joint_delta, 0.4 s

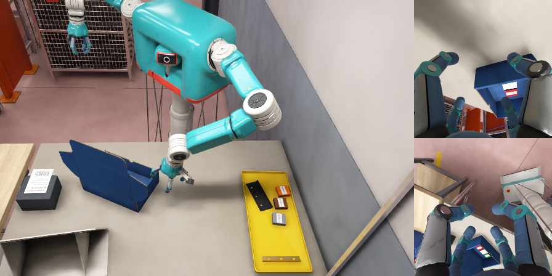R joints 53 103 -39 141 102 -83 -63, 296 -355 328, 13 0 -99, -49 87 -7, 39, tips 0 -26 123, 27 0 123, 0 26 123, -26 0 123. L joints 69 80 -95 112 -83 47 86, 382 332 126, 1 -27 -96, 69 70 -19, 93, tips 0 53 123, 53 0 123, 0 -53 123, -53 0 123. Torso joints 598. Base. Camera 858 901 1061, -55 -46 -70, -69 72 7

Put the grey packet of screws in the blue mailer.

R500500500500500500500501t500500500i499500500m500500500r500500500 L432620504501578512205501t500500500i500500500m500500500r500500500 B500500500
